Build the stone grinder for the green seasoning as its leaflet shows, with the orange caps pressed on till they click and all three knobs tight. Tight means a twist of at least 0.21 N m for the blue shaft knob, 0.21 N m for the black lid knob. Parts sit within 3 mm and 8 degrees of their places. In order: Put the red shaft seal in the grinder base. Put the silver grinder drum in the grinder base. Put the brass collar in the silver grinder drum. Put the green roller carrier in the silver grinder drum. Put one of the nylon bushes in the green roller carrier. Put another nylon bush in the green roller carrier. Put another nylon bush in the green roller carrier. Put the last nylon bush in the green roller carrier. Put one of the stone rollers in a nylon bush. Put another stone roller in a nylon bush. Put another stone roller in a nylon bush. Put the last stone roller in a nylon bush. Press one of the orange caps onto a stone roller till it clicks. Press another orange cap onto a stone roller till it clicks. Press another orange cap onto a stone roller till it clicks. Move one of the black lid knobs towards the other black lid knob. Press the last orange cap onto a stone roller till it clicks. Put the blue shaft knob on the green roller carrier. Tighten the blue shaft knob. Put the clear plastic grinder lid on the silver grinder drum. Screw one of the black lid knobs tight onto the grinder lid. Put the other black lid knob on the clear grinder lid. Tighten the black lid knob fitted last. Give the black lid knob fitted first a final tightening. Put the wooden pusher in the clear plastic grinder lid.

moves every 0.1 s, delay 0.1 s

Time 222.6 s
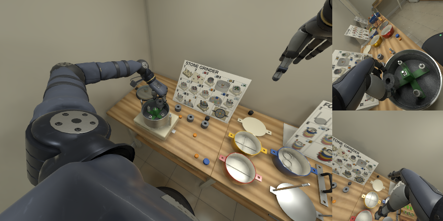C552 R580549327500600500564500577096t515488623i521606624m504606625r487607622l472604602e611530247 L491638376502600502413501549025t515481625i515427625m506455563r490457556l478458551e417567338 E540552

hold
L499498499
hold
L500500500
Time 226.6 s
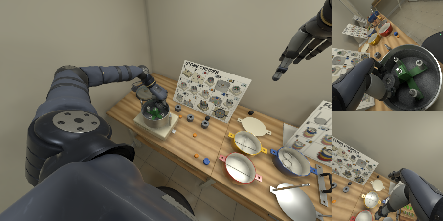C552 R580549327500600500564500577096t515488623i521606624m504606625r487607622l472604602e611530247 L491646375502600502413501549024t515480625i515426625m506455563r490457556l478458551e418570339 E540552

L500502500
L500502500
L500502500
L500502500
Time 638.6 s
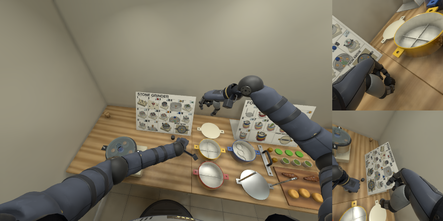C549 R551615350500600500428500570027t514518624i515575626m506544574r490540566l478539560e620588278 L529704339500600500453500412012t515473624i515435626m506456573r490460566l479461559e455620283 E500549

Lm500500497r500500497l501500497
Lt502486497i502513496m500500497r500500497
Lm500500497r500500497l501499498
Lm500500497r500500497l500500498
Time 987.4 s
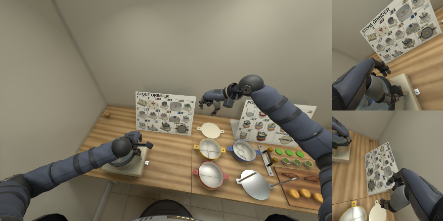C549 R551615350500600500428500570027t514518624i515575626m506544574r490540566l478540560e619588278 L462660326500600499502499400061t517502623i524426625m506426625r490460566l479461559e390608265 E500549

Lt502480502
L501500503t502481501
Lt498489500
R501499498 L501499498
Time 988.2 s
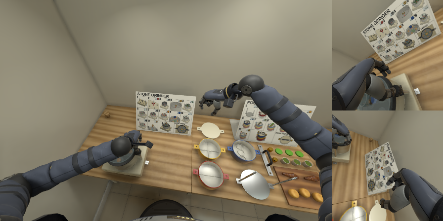C549 R551615350500600500428500570027t514518624i515575626m506544574r490540566l478540560e620588278 L462658326500600499502499400041t515481625i524426625m506426625r490460566l479461559e391608265 E500549

L500500494
L500500494501499500500
L500501494
L501501494
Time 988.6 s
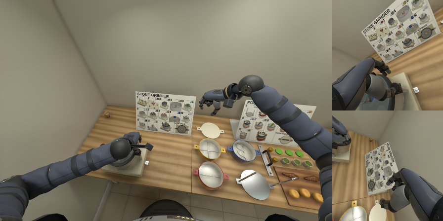C549 R551615350500600500428500570027t514518624i515575626m506544574r490540566l478540560e620588278 L463658323500600500503500400041t515481625i524425625m506425625r490460566l479461559e390608263 E500549

L501501494
L500501495
L500501495
L500502495500499500500
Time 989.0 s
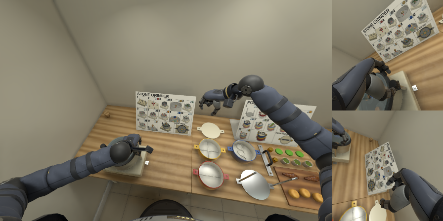C549 R551615350500600500428500570027t514518624i515575626m506544574r490540566l478540560e620588278 L463659321500600500503500400041t515481625i524425625m506425625r490460566l479461559e390609262 E500549

L500504495
L500505497
L500505499
L500506499
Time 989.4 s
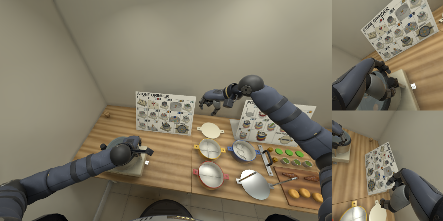C549 R551615350500600500428500570027t514518624i515575626m506544574r490540566l478540560e620588278 L463660319500600500504500400041t515481625i524425625m506425625r490460566l479461559e390609261 E500549

L500506499
L500506499
L501506500
L500505500
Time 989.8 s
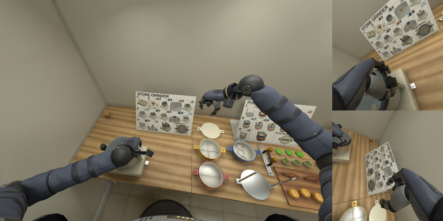C549 R551615350500600500428500570027t514518624i515575626m506544574r490540566l478540560e620588278 L463663319500600500504500400041t515481625i524425625m506425625r490460566l479461559e390610260 E500549

L500505500
L500505500
L500503500
hold
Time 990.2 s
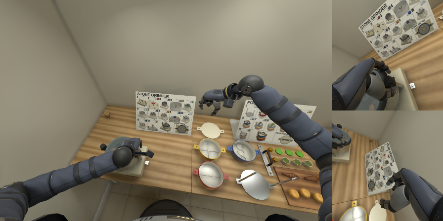C549 R551615350500600500428500570027t514518624i515575626m506544574r490540566l478540560e620588278 L463665319500600500504500400041t515481625i524425625m506425625r490460566l479461559e391611259 E500549

hold
L499500501
L498500501
hold
hold
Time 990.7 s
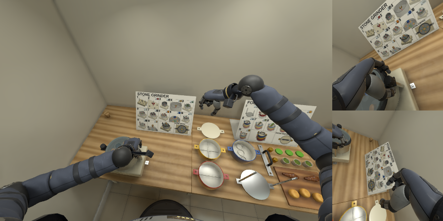C549 R551615350500600500428500570027t514518624i515575626m506544574r490540566l478540560e620588278 L462665319500600500504500400041t515481625i524425625m506425625r490460566l479461559e390610259 E500549

hold
Lt500494500i500504500m500505500
hold
Lt500495500i500504500m500505500
Lt500495500i500504500m500505500
Lt500495500i500504500m500505500
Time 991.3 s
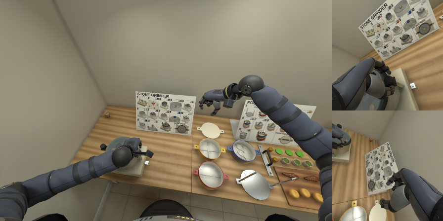C549 R551615350500600500428500570027t514518624i515575626m506544574r490540566l478540560e620588278 L462665319500600500504500400031t515476625i524429625m506430625r490460566l479461559e390610259 E500549

Lt500495500i500504500m500505500
Lt500500499i500504500m500505500
Li500504500m500501500
Li500504500m500500499
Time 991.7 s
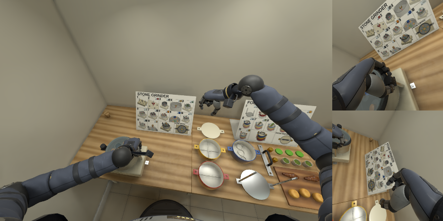C549 R551615350500600500428500570027t514518624i515575626m506544574r490540566l478540560e620588278 L462665319500600500504500400023t515473625i524434625m506435626r490460566l479461559e390610259 E500549

Li500504500
Lt501494499i500502499m500504499
Lt502481495i499507497m500510497r500499498l500500498
Lt503475492i498510496m500513495r500500497l501500497
Lt502477492r500500497
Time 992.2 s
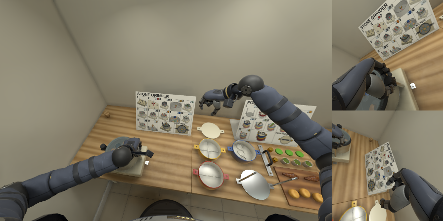C549 R551615350500600500428500570027t514518624i515575626m506544574r490540566l478539560e620588278 L462665319500600500504500400021t515472624i524437625m506436625r490460565l478461559e390610259 E500549

Li498511497m499512495r500500497l501499497
Lr500500497
Lr500500497l500500498
Lr500500497l500499498
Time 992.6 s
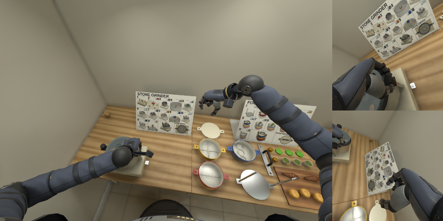C549 R551615350500600500428500570027t514518624i515575626m506544574r490540566l478539560e620588278 L462665319500600500503500400019t515471624i524437625m506436625r490460561l478460555e390610259 E500549

hold
Lr500499497l501499498
hold
L500500500500501500500l500499498
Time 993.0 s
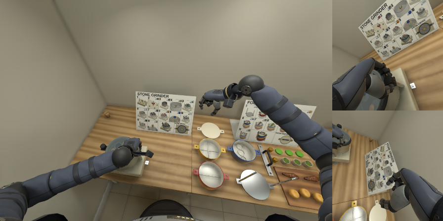C549 R551615350500600500428500570027t514518624i515575626m506544574r490540566l478539560e620588278 L462665319500600500503500400019t515471624i523437625m506437625r491459558l478459553e390610259 E500549

L500499500500503500500
L500499500500504500500r499499499
L500500500500505500500e495494504
L500500500500505500500
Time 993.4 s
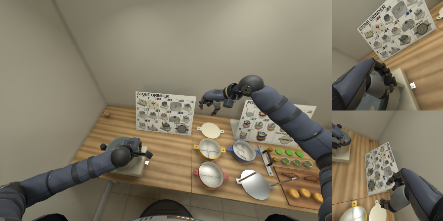C549 R551615350500600500428500570027t514518624i515575626m506544574r490540566l478539560e620588278 L462665319500600500499500400019t515471624i523437625m506437625r490459556l477458551e389610259 E500549

L500500500500504500500r500498500
L500500500500504500500
L500499500500505500500t502479493
L500499500500505500500
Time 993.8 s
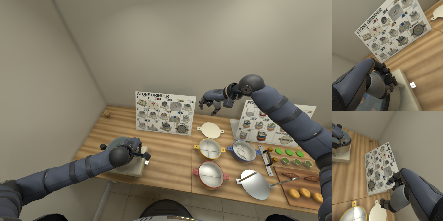C549 R551615350500600500428500570027t514518624i515575626m506544574r490540566l478539560e620588278 L462665319500600501492501400018t516470623i523437625m506438625r490457556l477458551e388607260 E500549

L500500500500505500500
L500500500500505500500t501478492m500511495
L500500500499505500500t501475490i498513495m500513494
L501500500500505500500t501472488i498515494m500515493
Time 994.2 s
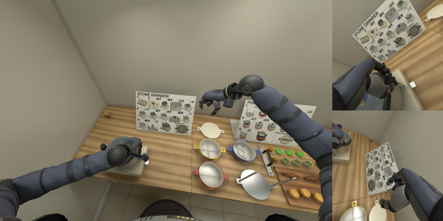C549 R551615350500600500428500570027t514518624i515575626m506544574r490540566l478539560e620588278 L462665320500600500484500401016t518468623i523436625m505438625r490457556l477458551e386605260 E500549

L501500500500505500500t501471488i498517494m500516493
L501500500500504499500t500471488i498516494
L501500500500504499500
L501500500500505500500t499471487
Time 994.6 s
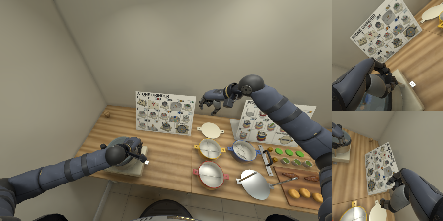C549 R551615350500600500428500570027t514518624i515575626m506544574r490540566l478539560e620588278 L462665320500600500479500402016t520468623i524436625m506438625r490457556l477458551e385604260 E500549

L501501500500505500500
L501501500500505500500
L501501500499505500500
L501501500499505500500
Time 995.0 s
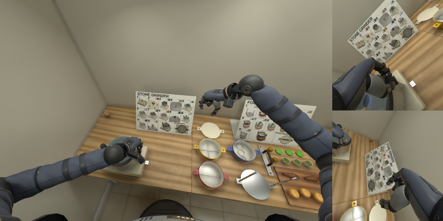C549 R551615350500600500428500570027t514518624i515575626m506544574r490540566l478539560e620588278 L462665320500600501472500404015t522468623i524436625m506438625r490457556l477458551e384602261 E500549

L502501500500505499500
L502501500500504499500
L502500499m500514493
hold
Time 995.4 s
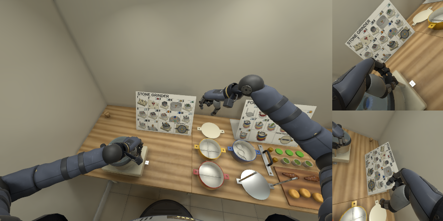C549 R551615350500600500428500570027t514518624i515575626m506544574r490540566l478539560e620588278 L462665320500600501467501406016t522469623i524436625m506439625r490457556l477458551e383601261 E500549

L502500499499501500500
hold
Lt497469486
Lt498483495i499508498m500507497
Lt500499500i500501500m500501500l500500501
Lt500501500i500499500m500498500l500500501
Lt499502500i500497500m500497500l501500500
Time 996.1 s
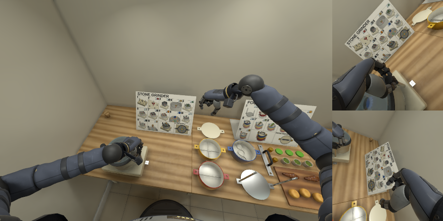C549 R551615350500600500428500570027t514518624i515575626m506544574r490540566l478539560e620588278 L462665320500600500466500406019t523471624i524435625m506439625r490457556l477458551e383601261 E500549

Lt499503500i500496500m500496500l500500499
Lt498507500i500492500m500491500r500501502l501500501
Lt495509500i500493500m501487500r500504504l501502503
Lt494507500i500495500m501491500r500501503l502503504
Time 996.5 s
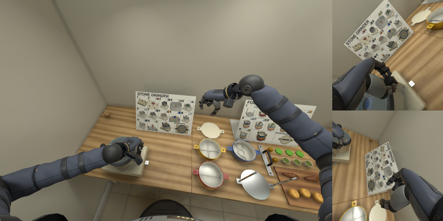C549 R551615350500600500428500570027t514518624i515575626m506544574r490540566l478540560e620588278 L462665319500600500466500406032t522477624i524428626m506431625r490457557l477458552e382601261 E500549

Lr500503504l501501504
Lt497501500r500500506l500500503
Ll500500504
hold
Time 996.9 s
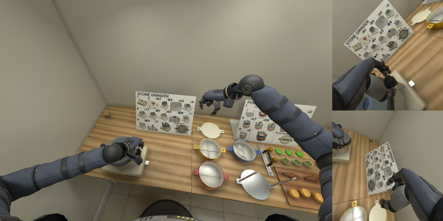C549 R551615350500600500428500570027t514518624i515575626m506544574r490540566l478540560e620588278 L462665319500600500466500406042t516482624i524425626m506424625r490460563l478460556e383601261 E500549

Lr500500501
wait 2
L500496500m500501500
L500492500
L500486500
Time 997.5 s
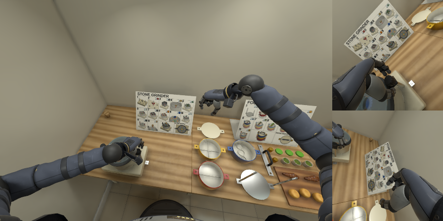C549 R551615350500600500428500570027t514518624i515575626m506544574r490540566l478540560e620588278 L462664319500600500466500406042t515482624i524425626m506424625r490460566l478461559e382601261 E500549

L499481500
L494478501500498500500
L488478502500495500500
L482481502500492500500
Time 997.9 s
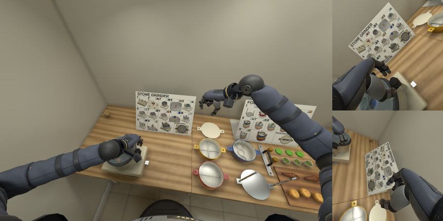C549 R551615350500600500428500570027t514518624i515575626m506544574r490540566l478540560e620588278 L460656320500600500468500405041t515482624i524425626m506425625r490460566l478461559e379596261 E500549

L477484502500490500500
L475486503500489500500
L475486503500489500500e488482494
L473489503500489501500
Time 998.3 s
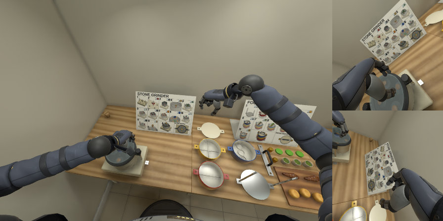C549 R551615350500600500428500570027t514518624i515575626m506544574r490540566l478540560e620588278 L452649321500600500480500402041t515482624i524425626m506425625r490460566l478461559e376592258 E500549

L472493503500489501500
L472497504500488500500
L471500505500487500500
L470502505499487500500
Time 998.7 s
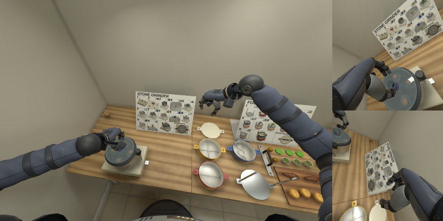C549 R551615350500600500428500570027t514518624i515575626m506544574r490540566l478540560e620588278 L440646322500600501498501400041t515482624i524425626m506425625r490460566l478461559e371585255 E500549

L471501505500487500500
L471502505500486500500
L471503504500486500500
L472503504500487501500
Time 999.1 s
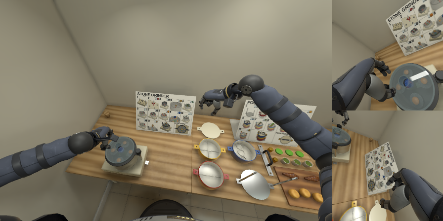C549 R551615350500600500428500570027t514518624i515575626m506544574r490540566l478540560e620588278 L425647324500600500521500402041t515482624i524425626m506425625r490460566l478461559e368580250 E500549

L473504504500488501500
L478509504500491500500
L484516503500494500500
L490520501
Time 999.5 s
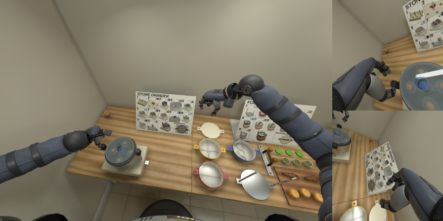C549 R551615350500600500428500570027t514518624i515575626m506544574r490540566l478540560e620588278 L415650326500600500536500407041t515482624i524425626m506425625r490460566l478461559e368579249 E500549

L495521500500499500500
L497516500
L498510500
L499505500
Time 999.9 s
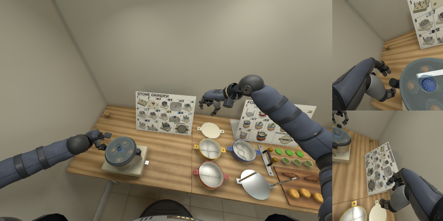C549 R551615350500600500428500570027t514518624i515575626m506544574r490540566l478540560e620588278 L413657326500600500538500407041t515482624i524425626m506425625r490460566l478461559e369581249 E500549

hold
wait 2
Lt500498500i500502500m500501500
L501501500500499500500t500490499i499505499m500504499r500500499l501500499
L501502500500497500500t500497500i500502500m500502500r499500500l501500500
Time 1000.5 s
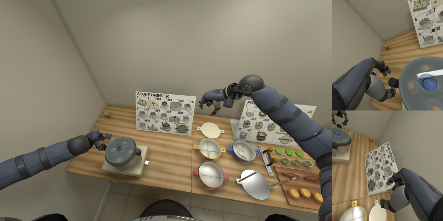C549 R551615350500600500428500570027t514518624i515575626m506544574r490540566l478540560e620588278 L412659326500600500538500407041t516481624i524426626m506425625r490460566l478461559e369582249 E500549

L500503500500496500500t500490498i499505499m500505499r500500498l500500499
L500504500500495500500t499504501i500498501m500499501r500500501l500500501
L500505500500495501500i500498500
L500505500e502503504
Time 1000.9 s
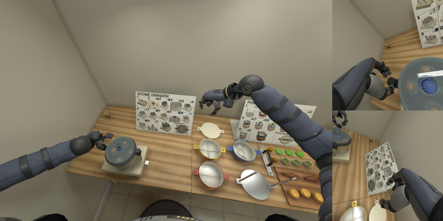C549 R551615350500600500428500570027t514518624i515575626m506544574r490540566l478540560e620588278 L413660326500600500543500410029t515473623i523430625m506429625r490460565l479461559e370584249 E500549

L500505500500499500500
L499505500
L500506499
L500506499
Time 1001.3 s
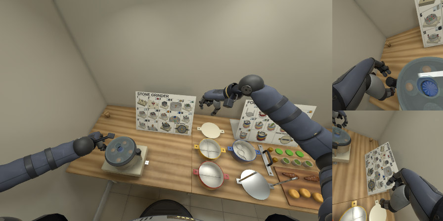C549 R551615350500600500428500570027t514518624i515575626m506544574r490540566l478540560e620588278 L412663326500600500545500411037t514479625i523427625m506427625r490460566l479461560e371586250 E500549

L500505500
L501504500
hold
L500501500
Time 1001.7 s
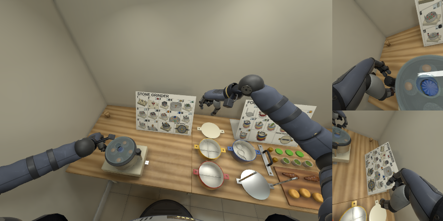C549 R551615350500600500428500570027t514518624i515575626m506544574r490540566l478540560e620588278 L413665326500600500545500411037t514479625i523427625m506427625r490460566l479461560e371587250 E500549

hold
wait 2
Lt501494500i500504500m500505500
hold
L500500499t500494500i500504500m500506500
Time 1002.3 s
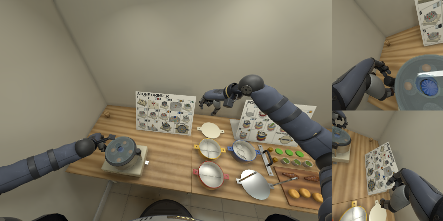C549 R551615350500600500428500570027t514518624i515575626m506544574r490540566l478540560e620588278 L413665326500600500545500411035t515478625i523428625m506428626r490460566l479461560e371587250 E500549

Lt500495500i500504500m500506500
Lt500495500i500504500m500506500
Lt500498499i500504500m500500499
L500500500t500500499i500504500m500500499
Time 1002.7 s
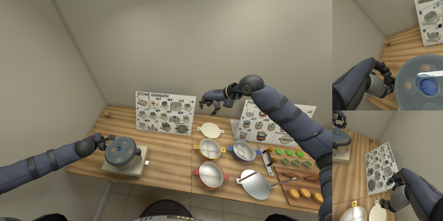C549 R551615350500600500428500570027t514518624i515575626m506544574r490540566l478540560e620588278 L413665326500600500545500411023t515472625i523434625m507434626r490460566l479461560e371587250 E500549

Lt500499499i500499500m500502499
Lt501486496i499505498m499509497r500500499l500500499
Lt502475492i499510497m499513495r500500497l500500497
Lt502474491i499511497m499514495l501500497
Lr500500497l501499497
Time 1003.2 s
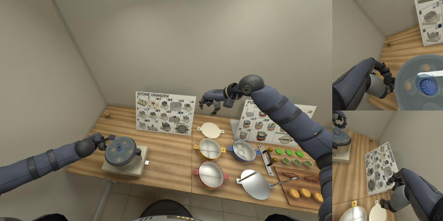C549 R551615350500600500428500570027t514518624i515575626m506544574r490540566l478539560e620588278 L413665326500600500545500411020t515470624i524436625m506434625r490460564l478461558e371587250 E500549

Lt502475491i498510497m500514495r500500497l501499498
Lt503472489i498511496m500516493r500500497l501499498
Lr500500497l500500498
Lr500500497l500500498
Lt501475491i498509497m499514495l500499498
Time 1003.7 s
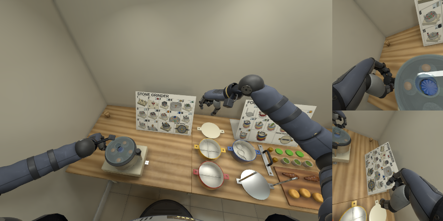C549 R551615350500600500428500570027t514518624i515575626m506544574r490540566l478539560e620588278 L413665326500600500545500411019t516470624i524437625m507435625r491460560l478460554e371587250 E500549

Lt501476491m499513495r499499498l501499498
Lt501473490i498510497m499515494r499499498l501499498
Lt501474490i499509497m500514494l500499498
L499499499500502500500r500499499
L499499499500504500500
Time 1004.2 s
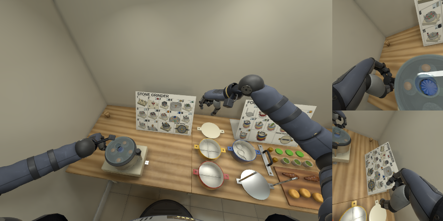C549 R551615350500600500428500570027t514518624i515575626m506544574r490540566l478539560e620588278 L413665326500600500544500410018t516470624i524437625m507435625r490459557l477458551e371586250 E500549

L499499500500505500500t501473490i498510497m499515494r500498499
L499499500500505500500t500470488i498512496m499516493
L499499500500505500500t501467485i498514495m499518492
L499499500500504500500
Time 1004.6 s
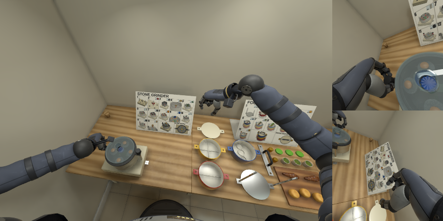C549 R551615350500600500428500570027t514518624i515575626m506544574r490540566l478539560e620588278 L412665326499600500537500407018t518469624i524437625m506435625r490457556l477458551e370585250 E500549

L499499500500504500500t500468486
L500500500500505499500t501470486
L499500500500505499500
L499500500500505500500
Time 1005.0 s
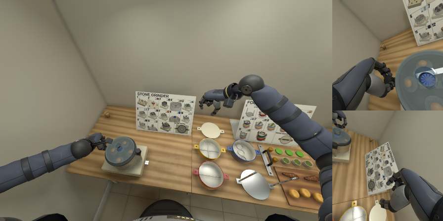C549 R551615350500600500428500570027t514518624i515575626m506544574r490540566l478539560e620588278 L412665326500600500531500405015t520466623i525437625m506435626r490457556l477458551e369583249 E500549

L499501501500505500500
L500500501500505500500
L499500500500504500500m499517492
L499500501500504500500t498469486
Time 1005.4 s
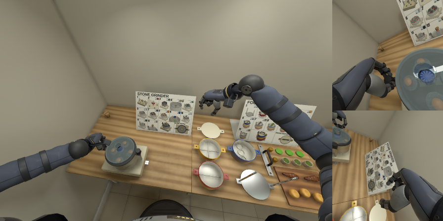C549 R551615350500600500428500570027t514518624i515575626m506544574r490540566l478539560e619588278 L412665326500600500525500403016t522467623i525437625m506435626r490457556l477458551e369582249 E500549

L499500501500505500500t497469486i497514495
L499500500500505500500
L499500500500505500500m500516493
L500500500500504500500t497471487m500517493
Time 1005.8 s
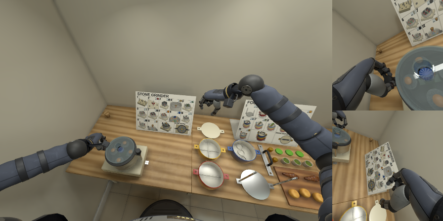C549 R551615350500600500428500570027t514518624i515575626m506544574r490540566l478539560e620588278 L412665326500600500518500402014t522465623i524437625m506436625r490457556l477458551e368581248 E500549

Lm500517492
hold
L500501501
R500500501
Lt497476489i498513495m499515493r499500501l501501501
Lt494491496i499504498m499505496r500502504l501501504
Lt492509501i500493500m500494499r500500506l501501506
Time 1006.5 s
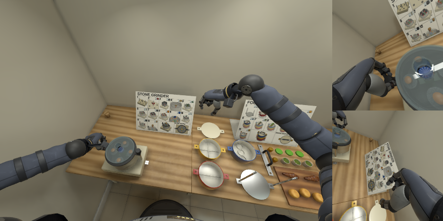C549 R551615350500600500428500570027t514518624i515575626m506544574r490540566l478539560e619588278 L412665326500600500516500401014t523465623i524436625m506436626r490457556l477458551e368580248 E500549

Lt492515502i500489501m501490500r500502508l502503506
Lt492515501i500489501m501490501r500501506l501502505
Lt495510500i500495500r500500502l500500502
Lt499503500i500499500m500499500r500500501l500500501
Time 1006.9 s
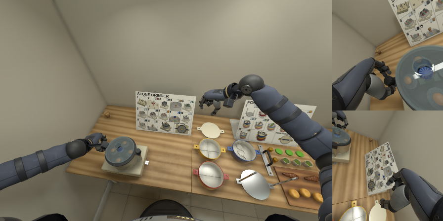C549 R551615350500600500428500570027t514518624i515575626m506544574r490540566l478540560e620588278 L412665326500600500516500401037t515479624i524426625m506427625r490459565l479461558e368580248 E500549

Lt501499500
Lr500501501l501500501
hold
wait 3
L501501499
